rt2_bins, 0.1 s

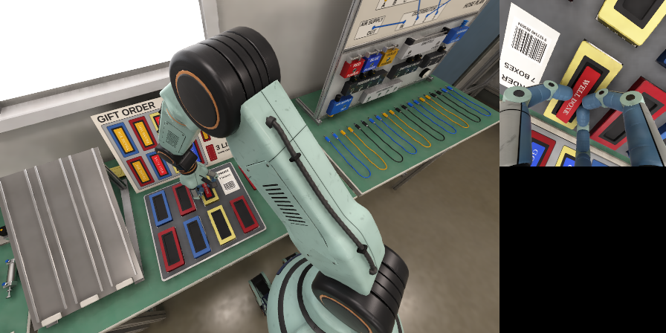R 427 163 846, -4 -12 -99, 2 99 -12, 15, tips 0 -23 134, 4 6 130, -13 8 130. Base. Head -28 56. Camera 35 177 1516, 49 -26 -83, -47 -88 0

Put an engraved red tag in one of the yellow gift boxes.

0 128 129 128 128 128 128 255 128 128 128 128 129 128 128 128 128 128 128 128 128 128
